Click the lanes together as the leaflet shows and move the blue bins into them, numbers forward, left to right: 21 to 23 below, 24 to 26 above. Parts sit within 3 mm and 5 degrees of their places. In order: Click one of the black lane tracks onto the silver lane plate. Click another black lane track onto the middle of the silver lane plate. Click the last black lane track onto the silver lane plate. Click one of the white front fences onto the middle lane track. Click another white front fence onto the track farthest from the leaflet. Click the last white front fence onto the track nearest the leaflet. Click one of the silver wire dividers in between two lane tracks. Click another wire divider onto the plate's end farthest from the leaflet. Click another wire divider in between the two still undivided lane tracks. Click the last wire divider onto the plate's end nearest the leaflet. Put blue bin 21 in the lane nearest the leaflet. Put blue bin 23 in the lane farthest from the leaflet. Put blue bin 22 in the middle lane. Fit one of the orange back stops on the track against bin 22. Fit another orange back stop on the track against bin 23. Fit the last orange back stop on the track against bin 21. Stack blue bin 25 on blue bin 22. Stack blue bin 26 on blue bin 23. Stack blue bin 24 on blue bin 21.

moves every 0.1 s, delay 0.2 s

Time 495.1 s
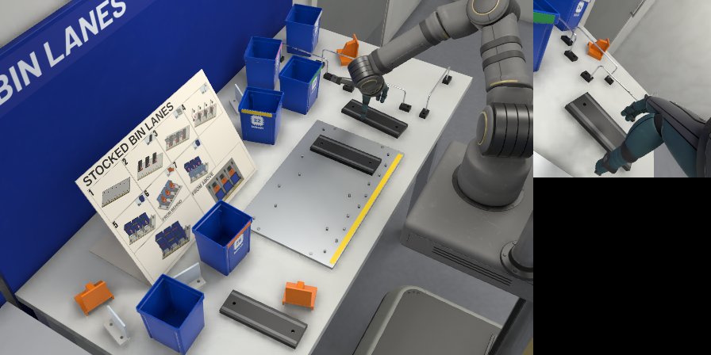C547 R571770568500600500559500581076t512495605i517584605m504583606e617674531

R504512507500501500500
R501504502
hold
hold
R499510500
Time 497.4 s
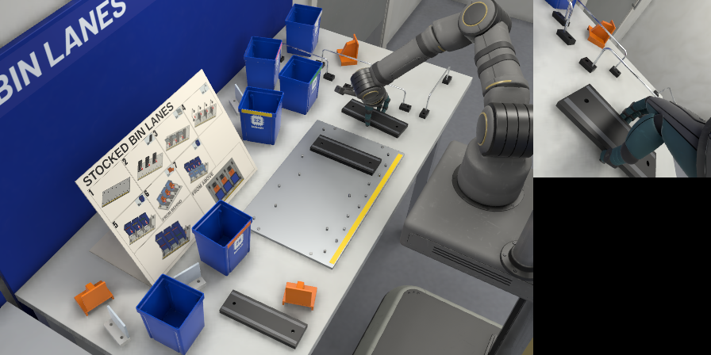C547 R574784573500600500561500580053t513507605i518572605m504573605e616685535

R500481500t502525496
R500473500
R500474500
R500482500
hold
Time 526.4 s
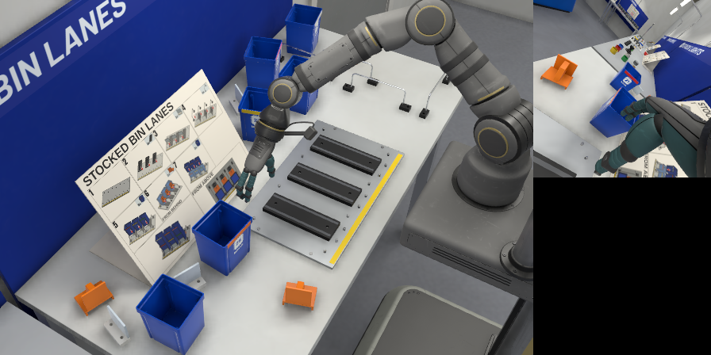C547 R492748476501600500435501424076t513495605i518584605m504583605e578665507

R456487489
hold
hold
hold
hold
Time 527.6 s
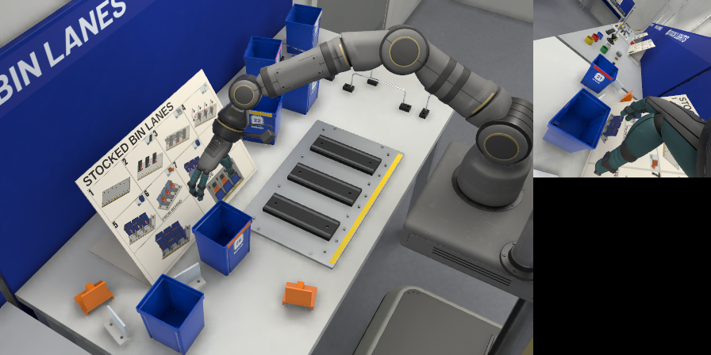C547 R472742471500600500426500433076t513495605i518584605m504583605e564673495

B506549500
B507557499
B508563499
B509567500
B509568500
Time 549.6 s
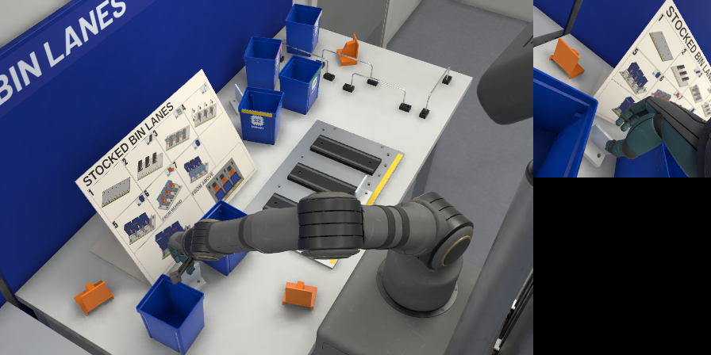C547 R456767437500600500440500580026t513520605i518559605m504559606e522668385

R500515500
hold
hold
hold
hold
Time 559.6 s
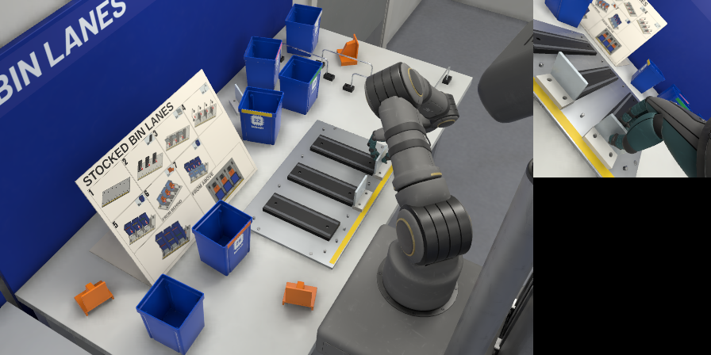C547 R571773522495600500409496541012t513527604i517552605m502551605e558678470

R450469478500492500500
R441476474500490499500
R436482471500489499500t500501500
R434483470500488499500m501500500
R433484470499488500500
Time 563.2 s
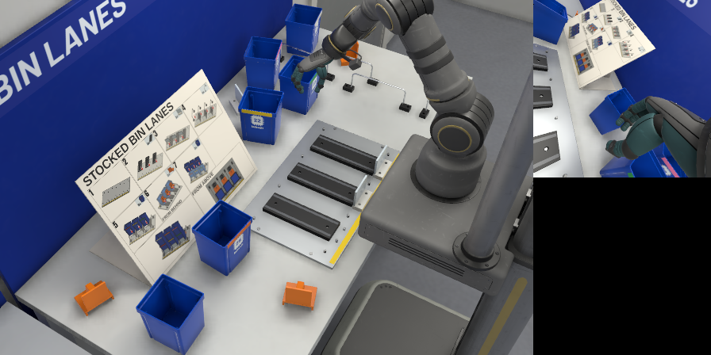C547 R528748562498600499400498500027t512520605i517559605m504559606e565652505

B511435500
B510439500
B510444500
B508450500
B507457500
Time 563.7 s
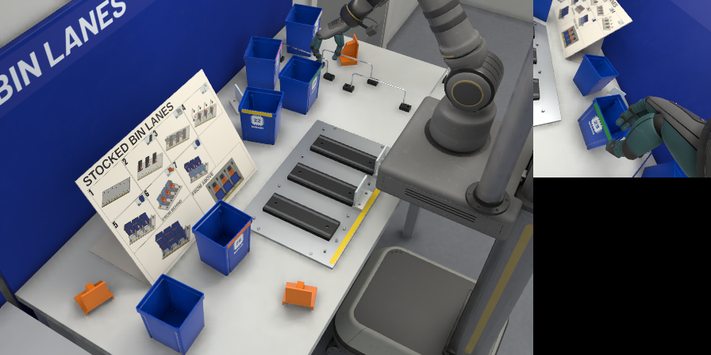C547 R541748595498600499400498500027t512520605i517559605m504559606e578652538

B506465500
B505472499
B503480499
B502488500
hold
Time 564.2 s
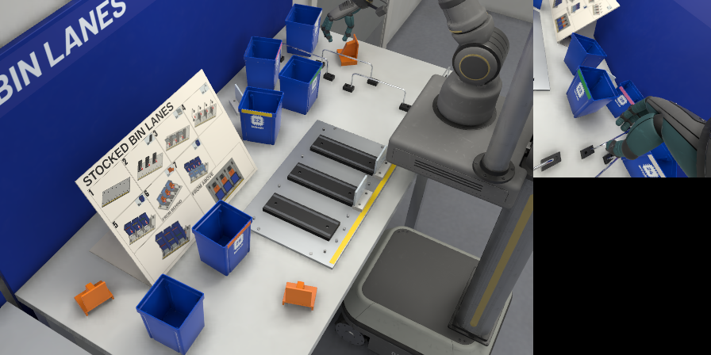C547 R549748615498600499400498500027t512520605i517559605m504559606e586652558

hold
hold
hold
hold
R487500494500498500500
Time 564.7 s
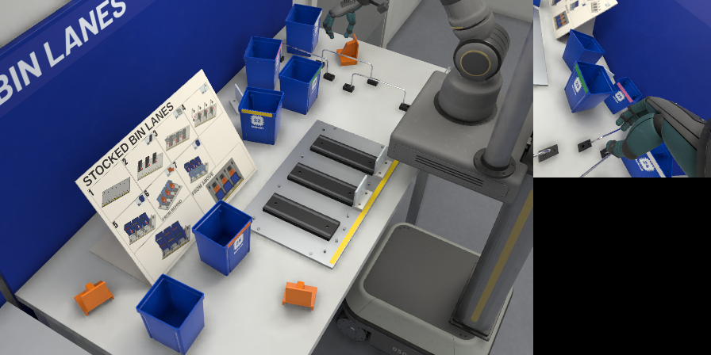C547 R550748617498600499400498500027t512520605i517559605m504559606e587652561

R473500488500495500500
R456501480500492500500
R446501475500491499500
R438502471500489499500
R435502470501489500500
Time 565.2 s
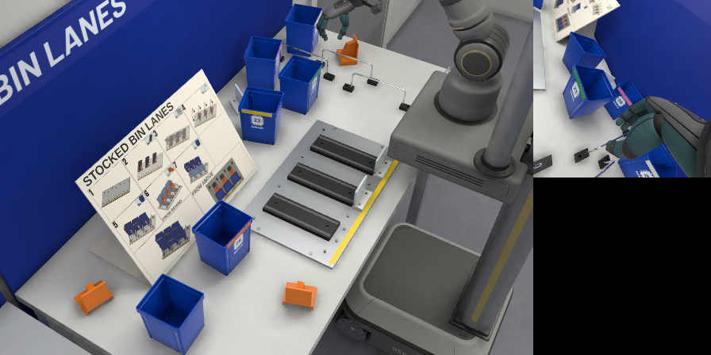C547 R544748614498600499400498496027t512520605i517559605m504559606e585653560

R433501469501488500500
R432501468500488500500e474519489
R432501468500488500500e473523490
R432502468500488500500e472527491
R432504469501488500500
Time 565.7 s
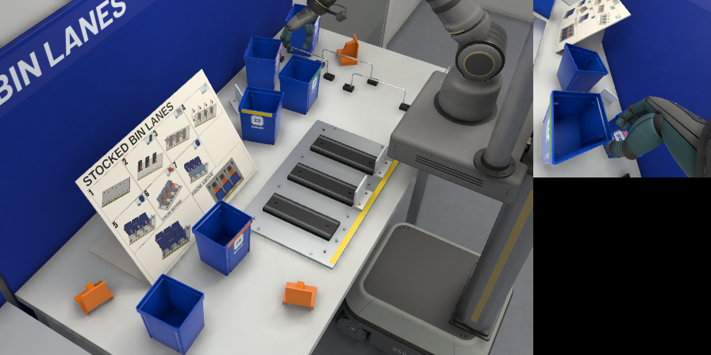C547 R518748603499600499402499481027t512520605i517559605m504559606e577658556

R434508469501489500500
R439517471500490501500
R447527475500491501500
R462535482500493501500
R477537490
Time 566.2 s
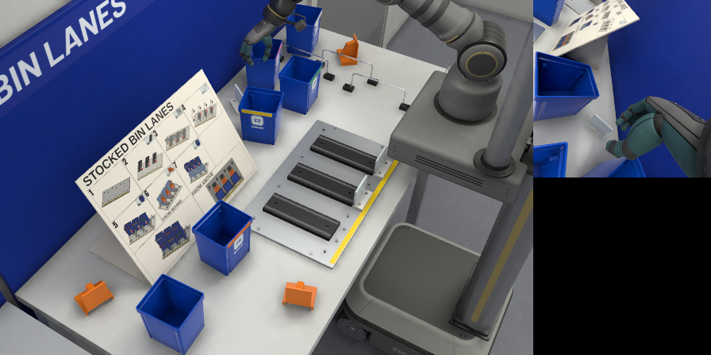C547 R491751591501600500406501465027t512520605i517559605m504559606e565671554

R489528496
hold
hold
hold
hold
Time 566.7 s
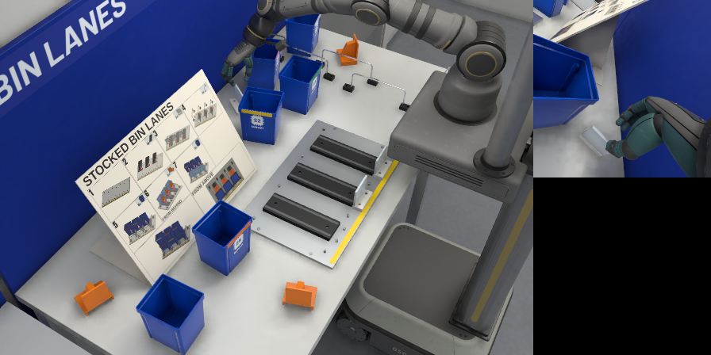C547 R481763586500600500409500459027t512520605i517559605m504559606e560684556

hold
hold
R501499501
R502499501
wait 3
R501509500
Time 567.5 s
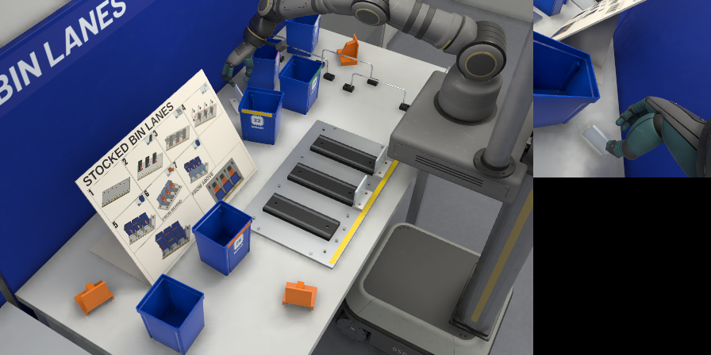C547 R481763586500600500409500459027t512520605i517559605m504559606e560684556

R501518500
R501527500
R500529501
R500528501
R500523501e497517502
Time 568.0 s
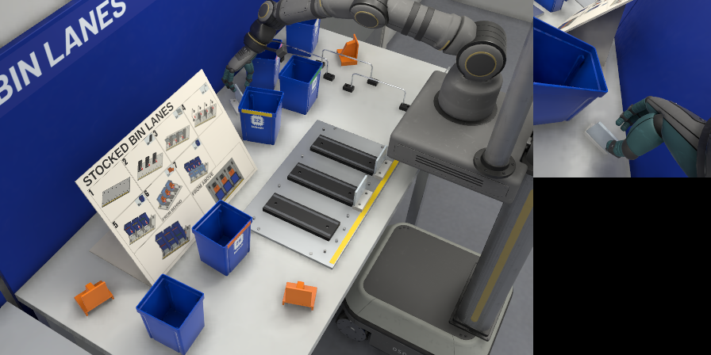C547 R481769586500600500409500460027t512520605i517559605m504559606e560686557

R500515501e498512500
hold
hold
hold
hold
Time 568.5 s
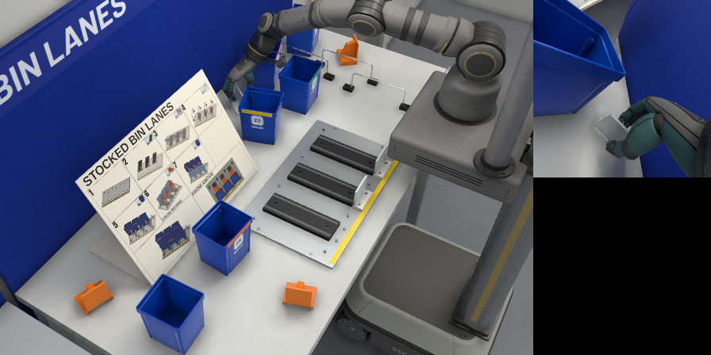C547 R481776586500600500409500459027t512520605i517559605m504559606e559692558

Rt500505500i500495500m500494500
hold
Rt500505500i500495500
Rt500504500i500494500m500494500
Rt500504500i500495500m500494500
Rt500504500i500494500m500494500
Rt500505500i500494500m500494500
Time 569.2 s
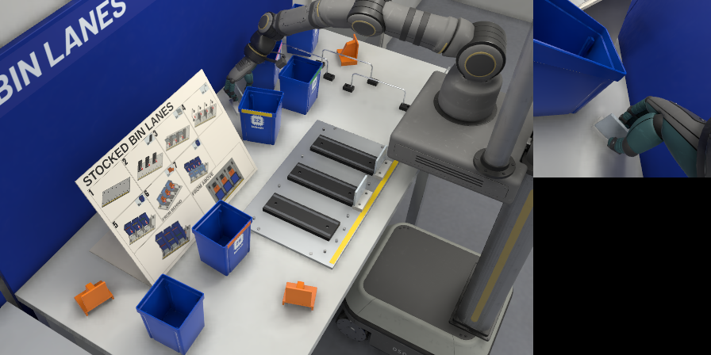C547 R481776586500600500409500459016t512525605i517553605m504553606e559692558

Rt500505500i500494500m500494500
Rt500505500i500494500m500494500
Ri500495499
R501496500t501512495i500492496m500496497
R501490500t503524489i499485492m500493495
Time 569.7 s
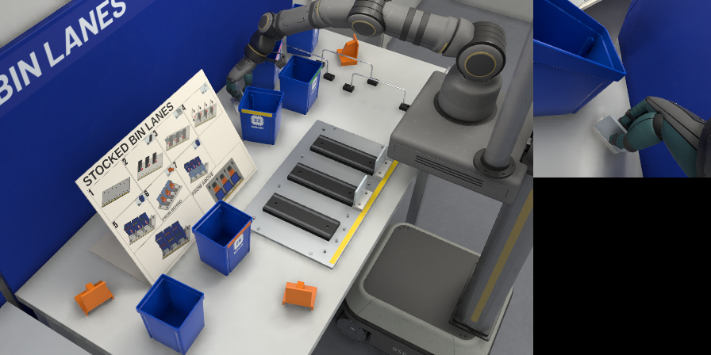C547 R481776586500600500409500459003t513530605i517546606m504545606e559692558

R501482500t504532482i498481489m500490493
R501474501t504530484
R500474501i498480490m502489494
R500481500i498480489
hold
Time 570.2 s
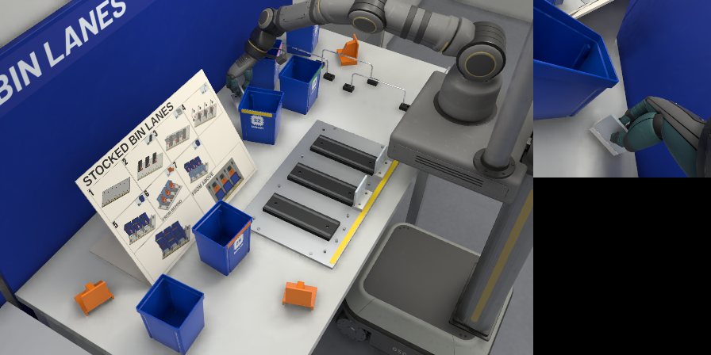C547 R481772586500600500409500460000t512533604i518544605m501544605e559689557

R500496500
hold
hold
R501485500500499500500
R502469498500498500500
R504451494500496500500
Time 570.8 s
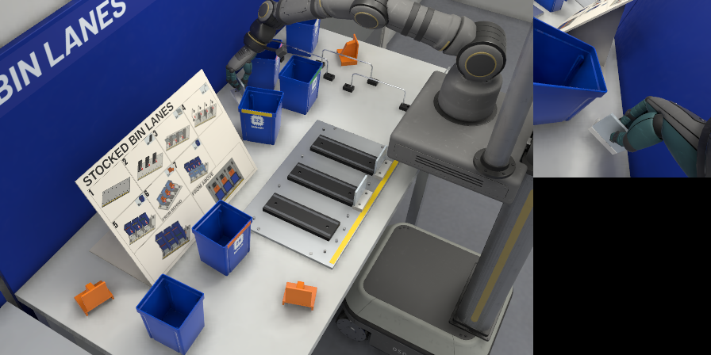C547 R481767586500600500409500460000t513532604i518544605m507544605e560686557

R507440490500494500500e510465487
R510434483500491500500e513462484
R514433476500487500500e516461482
R518436468500483500500t504529484i498481490m497488493e518462482
R521441462499479500500
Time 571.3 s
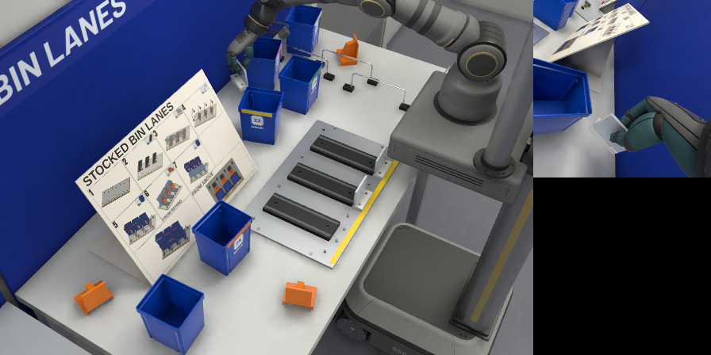C547 R482750583500600500411500454000t513532604i518544605m507544605e563676553

R525447455499475500500
R528454450499472500500
R530462446500470500500
R532471443500468500500
R532480442499467500500
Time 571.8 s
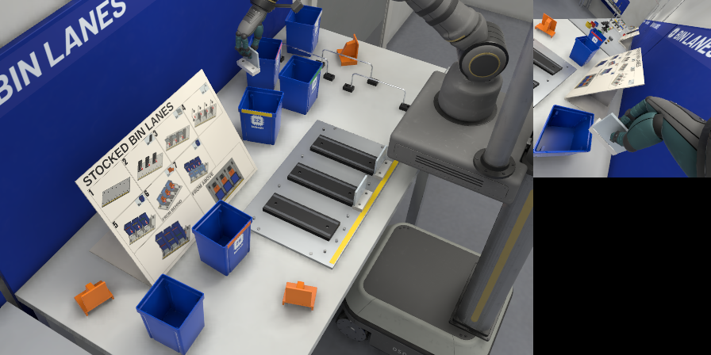C547 R490727568499600500427499431000t513533604i518544605m504544605e571661546

R532488442499467500500
R532496441499467500500e514487483
R532503441499468500500e511490482
R532510441499468500500
R532516442499468499500
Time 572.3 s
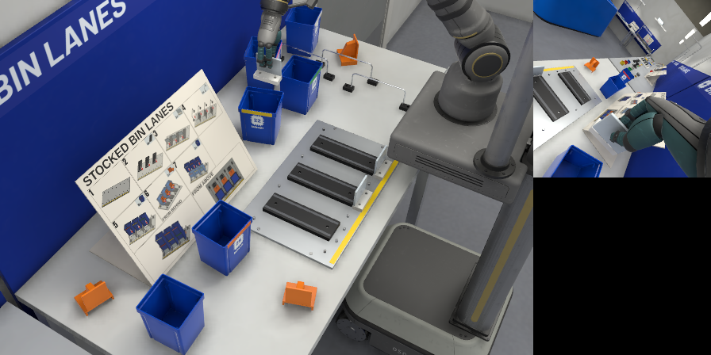C547 R502719545498600499463498407000t513533604i518544605m504544605e579652540

R532522442499468500500
R532527442499468500500
R532531443499468500500
R531535444499468500500
R530538445499469500500
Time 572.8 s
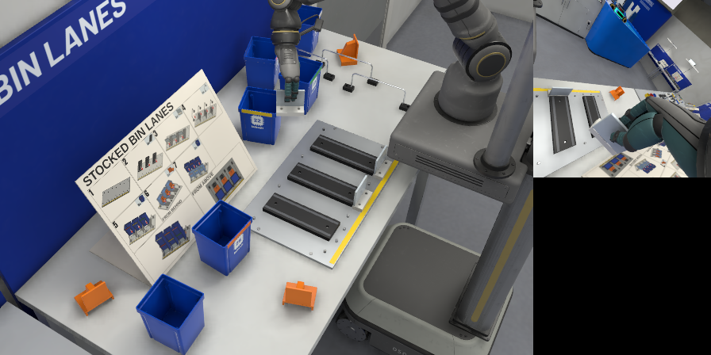C547 R515725521498600497507498400000t513533604i518544605m504544605e582650533

R529541446499470500500
R529543448500471500500e487517474
R529545449500472500500
R528547450499473500500
R527548451499473500500
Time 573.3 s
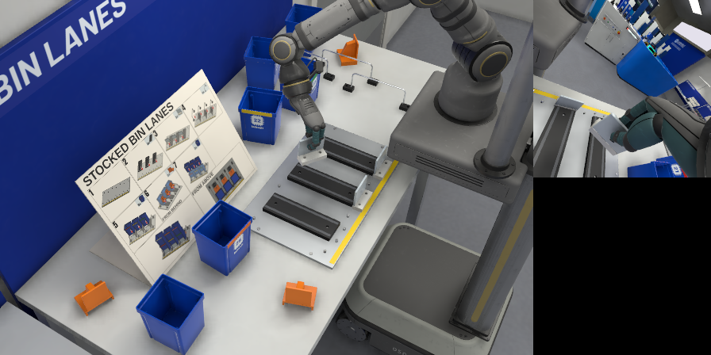C547 R526741498500600496548497412000t513533604i518544605m504544605e578654526

R526547454499474499500
R525546456499475500500
R522541461499479500500
R518535468499483500500
R511525480499489500500e496521482
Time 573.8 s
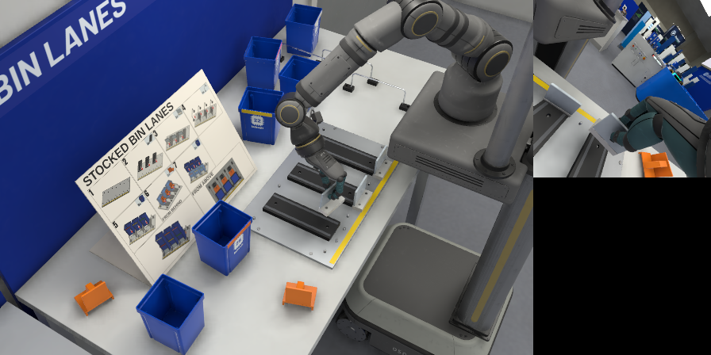C547 R537760479502600496576496436000t513533604i518544605m504544605e572665514

R506517490
R502511497
R501507500
hold
hold
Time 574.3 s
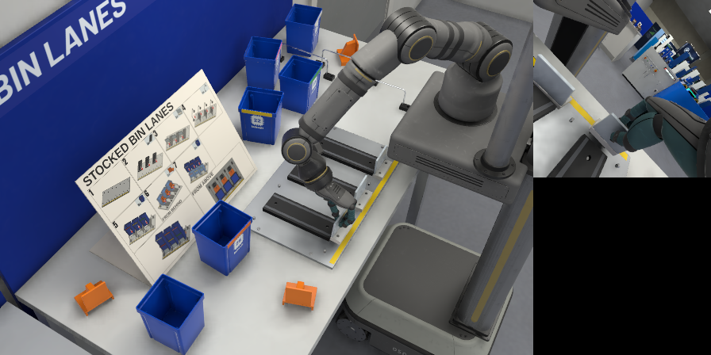C547 R541771470503600496586495449000t513533604i518544605m504544605e569673508

hold
hold
R498499502500499498500
R497498504499498496500
R496499505499497495500
R497499506498497494500
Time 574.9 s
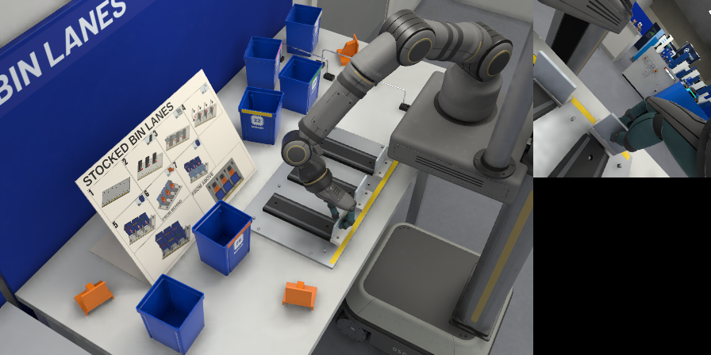C547 R541772470504600496586495449000t513533604i518544605m504544605e569674508

hold
R499500503
R500503501
R500505501
R500506501i498479489
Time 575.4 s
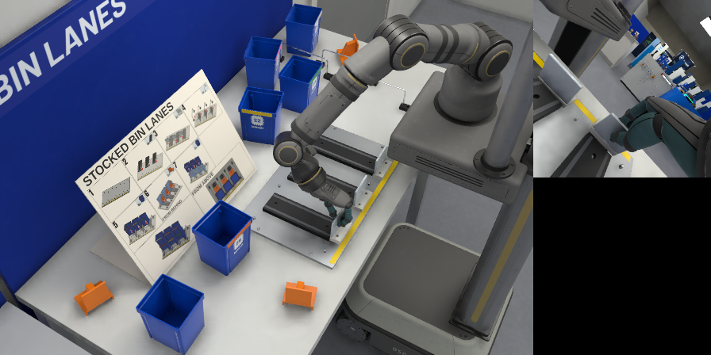C547 R540772471510599494587489452000t513533604i518544605m504544605e567678508

R500507501
R500507501
R500508501
hold
hold
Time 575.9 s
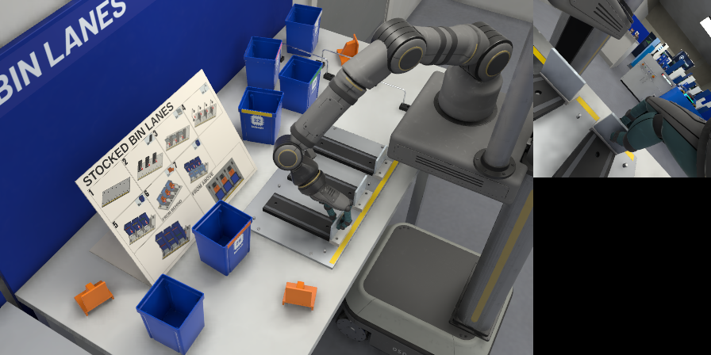C547 R540774471510599494587489452000t513533604i517544605m504544605e566680508

hold
R500503501t502522490i499484492m500491495
R500501501t501508498i500494498m500497499
Rt500499500i500501500m500501500
R500500501t500499500
Rt500499500i499502500m500502500
R500496501t500498500i499502500m500502500
R500483503t500494500i499507500m500507500
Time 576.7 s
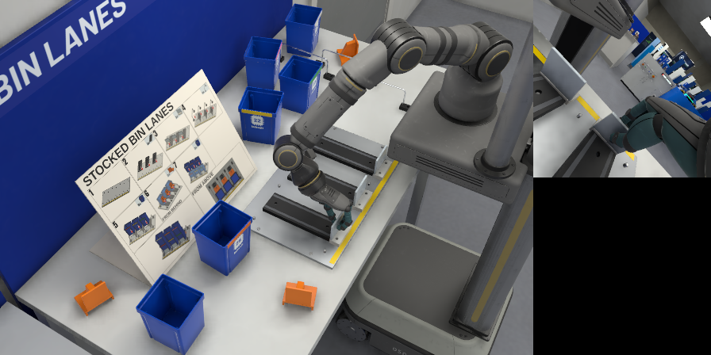C547 R540775471510599494587489452002t513531604i517546606m504546606e566680508

R501469508500502500500t500487499i500512499m500512499
R503464525501507501500t500489500
R506468545502513502500t500493501i501507500e517455523
R508477564502518503500t499498500i501503500m500503500e518455529
R510485574503521504500e518459532
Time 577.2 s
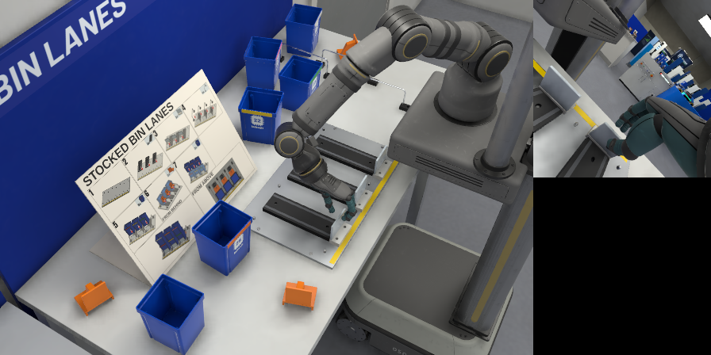C547 R541766475509599494585490448024t513520604i517558605m504557605e568674511

R510491578503522504500e517466533
R511494580503522503500e516472533
R511495580504522503500e515477531
R511495580504522503500e515481530
R511495579504523503500e514484529
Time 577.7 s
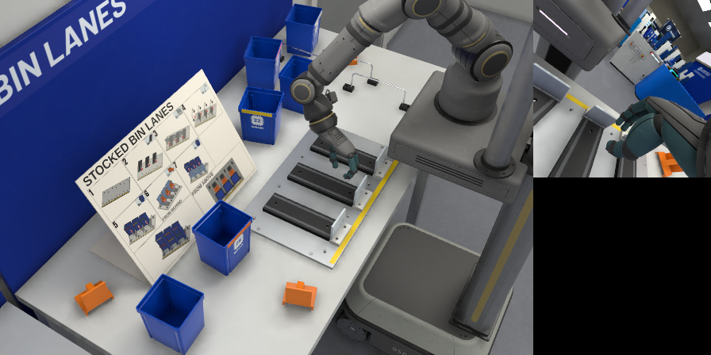C547 R544761504502600496567496426027t512520604i518559605m504559605e575658523

R511495579504523502500
R510495579505523502500
R510495580505522502500
R510495580505522502500
R510495580505522502500e502499524
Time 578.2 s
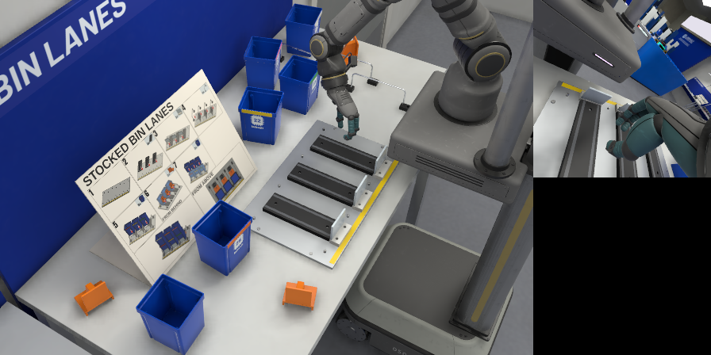C547 R548759536497600502540503409027t512520604i518559605m504559605e580651535

R510495579505523501500e500502523
R510495579506523501500e497505523
R510495579506523500500e496508525
R510495579506522500500e495510527
R510495579506522500500e494513529
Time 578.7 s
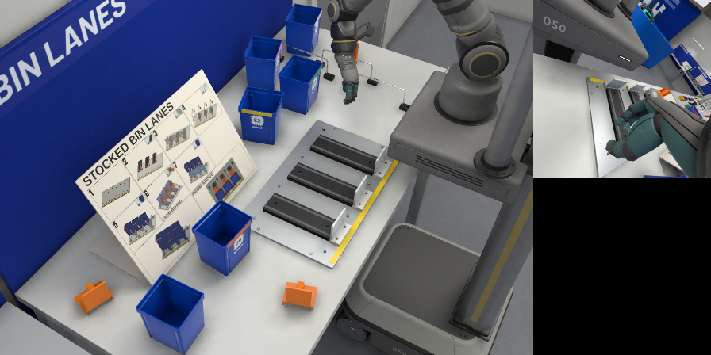C547 R553757567497600509510510401027t512520604i518559605m504559605e581651545

R509495579506523500500e493515531
R509495579506523500500e493518532
R509495579506523500500e494521534
R509498577505522499500
R509502572505520499500
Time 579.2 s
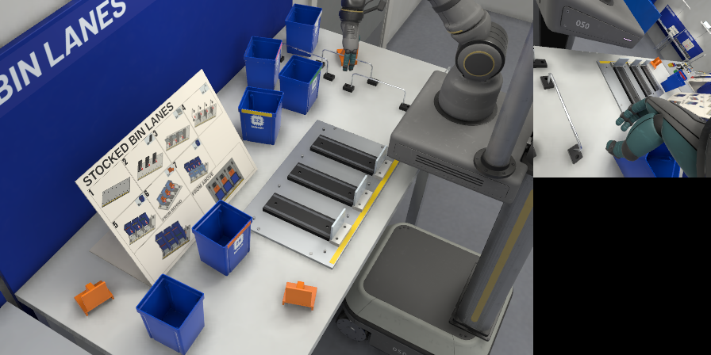C547 R557755599502599517479517404027t512520604i518559605m504559605e579656557

R507513557504516499500
R505522540503512500500
R502521522
hold
R500505503501501500500
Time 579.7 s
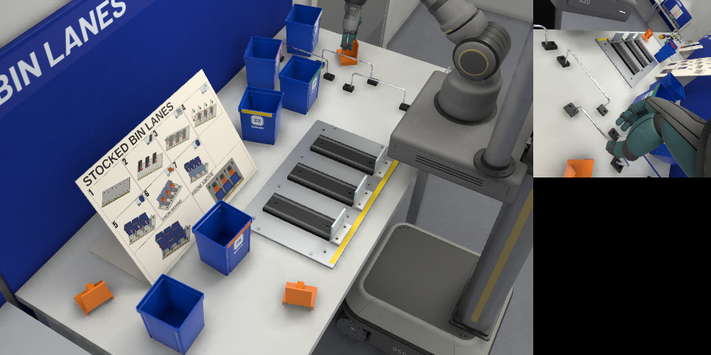C547 R560759623508597521457522412027t512520604i518559605m504559605e577667571

hold
hold
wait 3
R499500500
hold
hold
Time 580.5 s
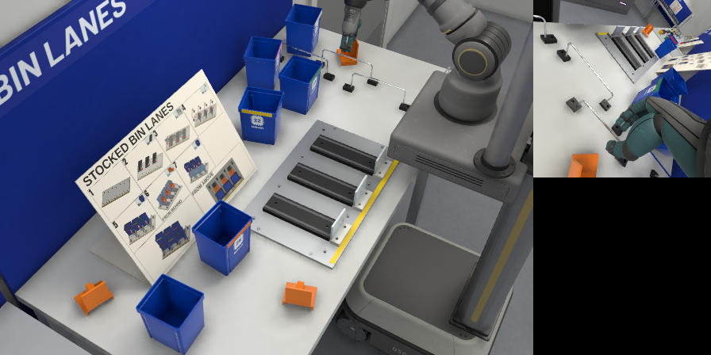C547 R560761625508597522456523413027t512520604i518559605m504559605e577669573

hold
Rt501500501
Rt513506501i501509501m500504502
Rt533520494i502528497m499519503
Rt543537481i503546489m499547497
Rt533550468i504550478m500559485
Rt506553461i503533482m500549480
Rt490537472i501516487m501524485
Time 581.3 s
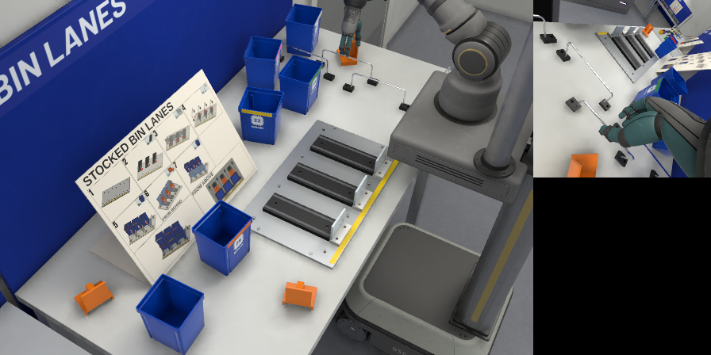C547 R560761625508597522456523413033t542534601i519584604m503577609e577669573

Rt491516488i501507493m500511490
Rt495504498i500497502m500501498
Rt501499501i498478510m500486508
Rt502498502i497458509m501462512
Rt501497502i498458501m501452505
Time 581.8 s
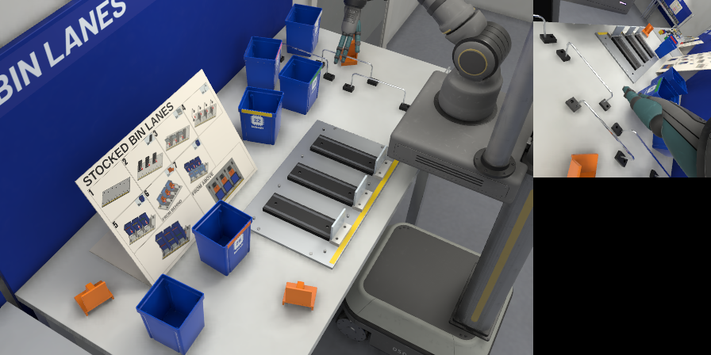C547 R560761625508597522456523413025t551584564i522618584m503626589e577669573

Rt502497502i499471493m500460496
Rt502497501i500487494
Rt502498501m500492496
hold
R500502500
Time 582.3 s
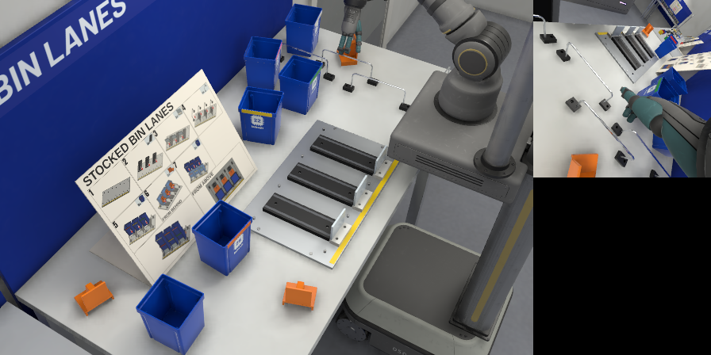C547 R560761625508597522456523413000t553581567i520569589m504573595e577669573

R501511502
R502522505
R503533507e495522512
R503537508e495526514
R503535508e496525513
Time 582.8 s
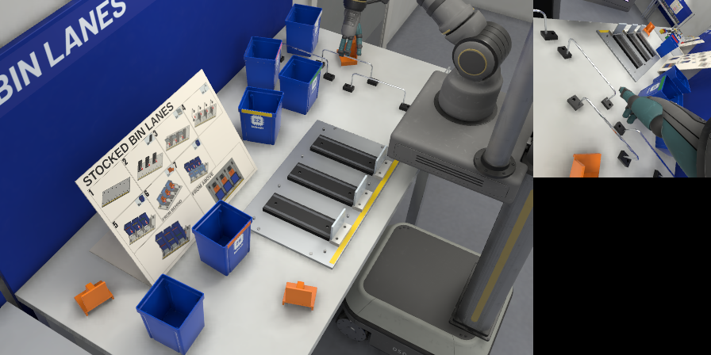C547 R560765625508597522456523413000t554580567i520568588m504571594e577671574

R502529507e498521511
R502519505
R501510502
hold
hold
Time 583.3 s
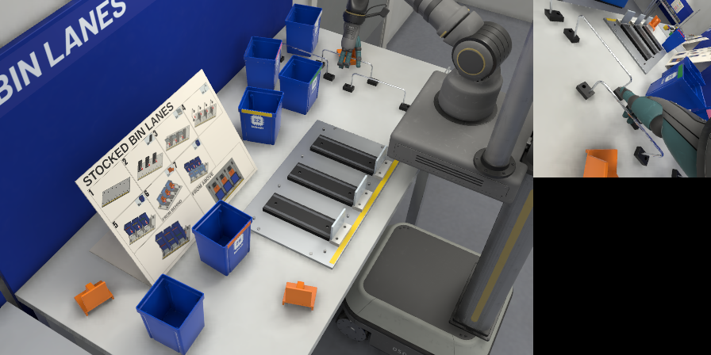C547 R561777628508597521456523413000t554580567i520568588m504571594e575680579

hold
R500500500i499493497m500493497
R500501500i499489494m500488493
Ri499489494m500488493
R500502501i500491493m500489492
Ri500492492m500491492
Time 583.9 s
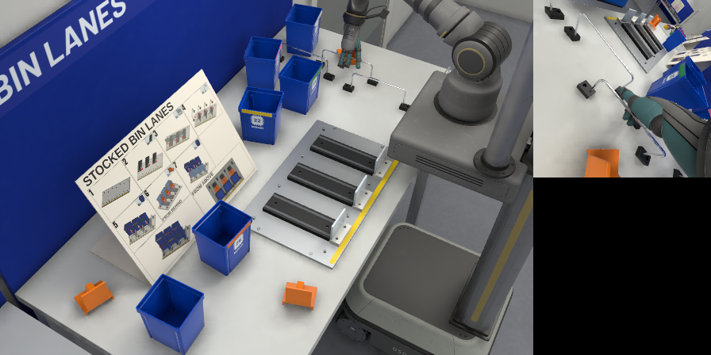C547 R561778628508597522456523413000t554580567i519560584m504563589e575681579

Ri500493492m500492491
R501495500i500494492m500493491
R501488500i500495492m500494491
R501478500i500495491m500494490
R500472500i500496493m500494490
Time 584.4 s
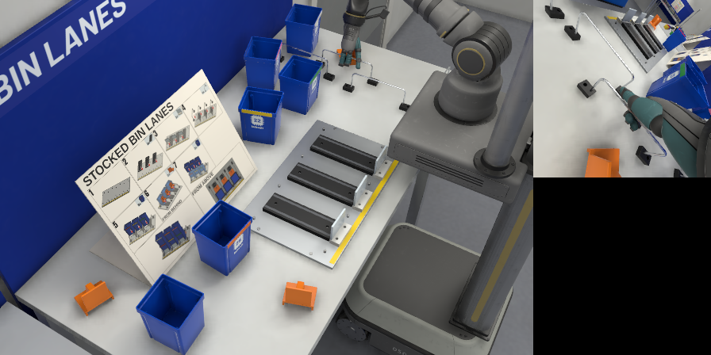C547 R561778628508597522456523413000t554580567i519549573m504550576e575681580

R500477500i500501502m500494490
R500486500m500495490
Ri500500499m500500499
Rt498501500i500499498m500500499
R500499500t497502499m500500498
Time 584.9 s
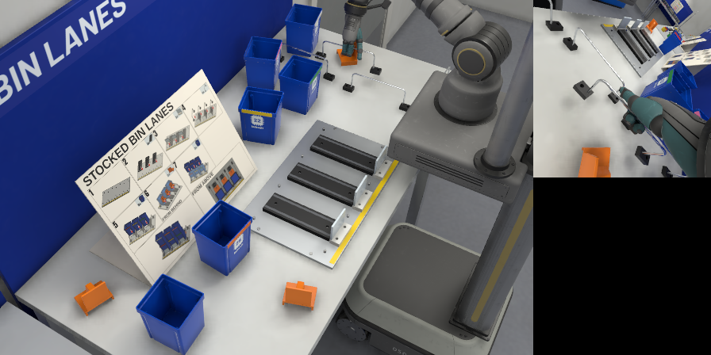C547 R561770628508597522456523413000t554580567i519547570m504541561e577676578

Rt496502499i500499496m500500497
R500497500t496502499i500498496m500500496
R500494499t496502499m500500497
R499486497t496502499i500499496m500500496
R498477493i500499496m500500496
